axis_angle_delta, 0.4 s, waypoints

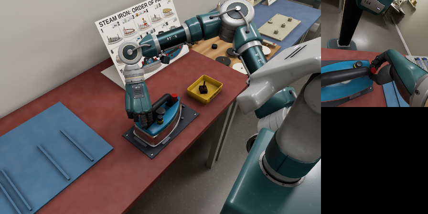R 438 -87 105, 0 -1 -100, -73 69 0, 12, tips 15 31 124, 25 58 126, 6 59 125, -10 41 57, -21 40 52. Base. Camera 113 308 707, 38 -57 -72, -83 -56 0

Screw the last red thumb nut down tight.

position: 0.1 0.0 0.0; rotation: 0.03 -0.02 -1.00 11.1; gripper: 0.0; thumb: 0.1 0.9 -0.2; index: -0.2 -0.7 -0.2; middle: -0.1 -0.4 -0.1; ring: -0.1 0.1 -0.1; little: 0.0 0.0 0.0
base: 0.0 0.0 0.0
